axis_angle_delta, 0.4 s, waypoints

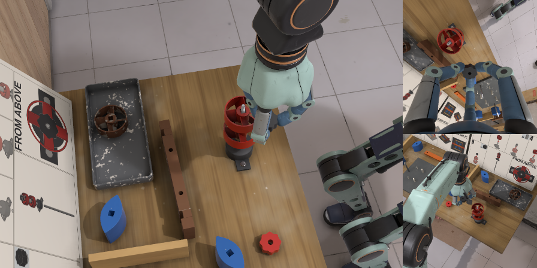R 417 92 1047, 0 0 -100, -43 90 0, 23, tips 0 -19 146, 17 10 146, -16 10 146. Base. Camera 590 464 1684, -10 -50 -86, -97 22 -1

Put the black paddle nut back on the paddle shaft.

position: 0.9 -3.1 0.3; rotation: -0.01 0.01 1.00 16.8; gripper: 0.8; thumb: 0.0 1.5 -0.7; index: -1.6 -1.2 -1.0; middle: 1.7 -1.1 -1.0
base: 0.0 0.0 0.0
